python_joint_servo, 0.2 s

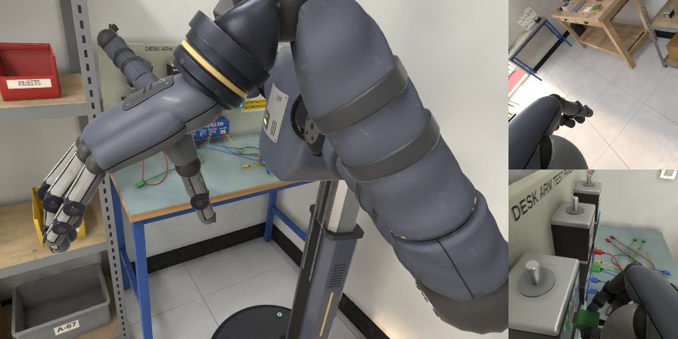R joints 67 13 43 61 -88 -105 112, 469 -655 338, 8 -52 -85, -99 -15 0, 5, tips 12 35 124, 15 63 126, 6 45 62, -11 44 55, -22 41 51. L joints 4 83 44 112 88 -102 17, 389 471 481, 0 0 -100, -100 0 0, 96, tips 15 12 123, 21 -106 124, 4 -106 125, -13 -107 122, -28 -104 102. Torso joints 794. Base. Camera 360 731 666, -24 -86 -46, -97 22 9
right.servo_j([1.175, 0.234, 0.748, 1.068, -1.544, -1.839, 1.952])
right.gripper.move(0.005)
right.move_thumb(0.012, 0.035, 0.124)
right.move_index(0.015, 0.063, 0.126)
right.move_middle(0.006, 0.045, 0.062)
right.move_ring(-0.011, 0.044, 0.055)
right.move_little(-0.022, 0.041, 0.051)
left.servo_j([0.072, 1.442, 0.762, 1.949, 1.538, -1.781, 0.294])
left.gripper.move(0.096)
left.move_thumb(0.015, 0.012, 0.123)
left.move_index(0.021, -0.106, 0.124)
left.move_middle(0.004, -0.106, 0.125)
left.move_ring(-0.013, -0.107, 0.122)
left.move_little(-0.028, -0.104, 0.102)
torso.move(0.794)
base.move(0.000, 0.000, 0.000)

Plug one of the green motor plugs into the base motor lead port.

right.servo_j([1.193, 0.250, 0.760, 1.020, -1.550, -1.834, 1.984])
right.gripper.move(0.000)
right.move_thumb(0.023, 0.073, 0.104)
right.move_index(0.024, 0.022, 0.103)
left.servo_j([0.071, 1.446, 0.759, 1.952, 1.539, -1.777, 0.299])
